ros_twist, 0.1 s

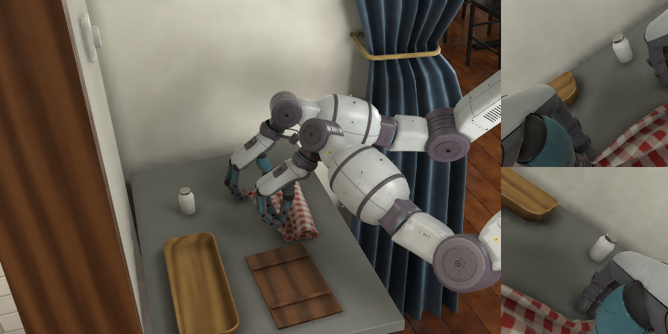R 867 -257 870, 0 0 -100, 96 27 0, 41, tips 21 27 153, 30 88 154, 5 88 155. L 783 -79 906, -1 1 -100, -96 -28 0, 0, tips 16 -50 153, 30 -61 154, 5 -64 155. Base. Camera 653 1311 1912, 11 -85 -52, -99 -8 -9

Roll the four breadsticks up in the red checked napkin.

right_twist: {linear: {x: 0.001, y: -0.002, z: -0.009}, angular: {x: 0.00, y: 0.00, z: 0.00}}
right_gripper: {position: 0.041}
right_thumb: {thumb_x: 0.000, thumb_y: 0.000, thumb_z: 0.000}
right_index: {index_x: -0.010, index_y: 0.005, index_z: -0.001}
right_middle: {middle_x: 0.010, middle_y: 0.007, middle_z: -0.001}
left_twist: {linear: {x: 0.000, y: 0.000, z: 0.000}, angular: {x: 0.00, y: 0.00, z: 0.00}}
left_gripper: {position: 0.000}
left_thumb: {thumb_x: 0.000, thumb_y: 0.000, thumb_z: 0.000}
left_index: {index_x: 0.000, index_y: 0.000, index_z: 0.000}
left_middle: {middle_x: 0.000, middle_y: 0.000, middle_z: 0.000}
cmd_vel: {linear: {x: 0.000, y: 0.000}, angular: {z: 0.00}}
